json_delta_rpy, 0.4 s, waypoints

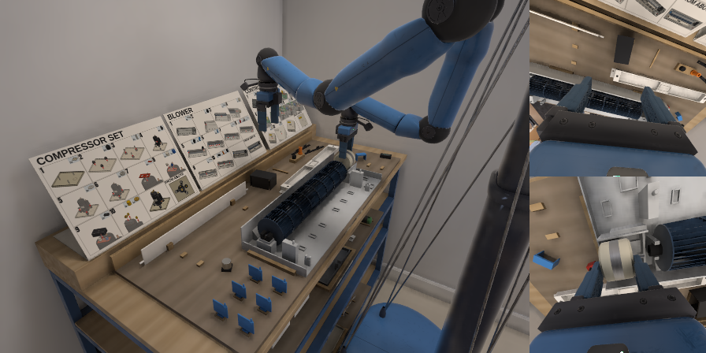R 433 -282 119, 0 0 -100, 1 100 0, 54. L 639 -20 284, 0 0 -100, 12 -99 0, 88. Base. Camera -1 940 666, 50 -73 -46, -83 -56 -2

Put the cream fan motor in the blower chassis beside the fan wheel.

{"right": {"position": {"x": -0.1, "y": -0.7, "z": -5.3}, "rotation": {"roll": 0.0, "pitch": -0.1, "yaw": 0.0}, "grip": 0.47}, "left": {"position": {"x": -0.6, "y": 0.4, "z": 0.4}}, "base": {"forward": -0.1, "left": 0.0, "turn_left": 0.0}}
